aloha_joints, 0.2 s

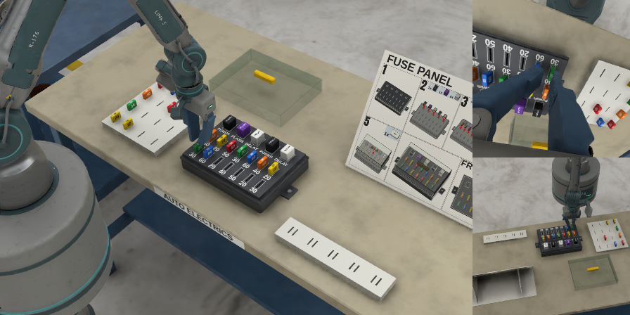R joints 29 33 125 3 22 -21, 410 -203 105, 0 2 -100, 18 98 2, 16. Torso joints 305. Base. Camera -552 -984 1221, 59 41 -70, 50 -86 -8
[0.501, 0.582, 2.183, 0.057, 0.385, -0.370, 0.18, 0.305, 0.000, 0.000, 0.000]

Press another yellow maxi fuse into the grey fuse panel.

[0.377, 0.558, 2.239, 0.044, 0.350, -0.235, 0.21, 0.305, 0.000, 0.000, 0.000]
